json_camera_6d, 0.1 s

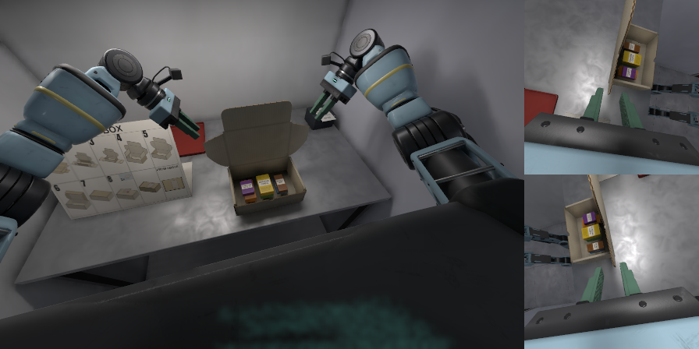R 187 -208 599, -50 67 55, -24 -72 65, 30. L -207 -134 538, 53 47 71, 23 72 -65, 30. Base. Head -14 52. Camera 601, 0 -62 -79
{"right": {"position": [0.187, -0.208, 0.599], "rotation": [-0.832, -0.196, -0.519, -0.238, -0.719, 0.652], "gripper": 0.030}, "left": {"position": [-0.207, -0.134, 0.538], "rotation": [0.816, -0.510, -0.271, 0.234, 0.721, -0.652], "gripper": 0.030}, "base": [0.000, 0.000, 0.000], "head": [-0.243, 0.907]}

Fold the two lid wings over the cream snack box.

{"right": {"position": [0.182, -0.203, 0.604], "rotation": [-0.832, -0.198, -0.518, -0.238, -0.717, 0.656], "gripper": 0.030}, "left": {"position": [-0.203, -0.130, 0.545], "rotation": [0.815, -0.514, -0.266, 0.239, 0.717, -0.654], "gripper": 0.030}, "base": [0.000, 0.000, 0.000], "head": [-0.242, 0.907]}
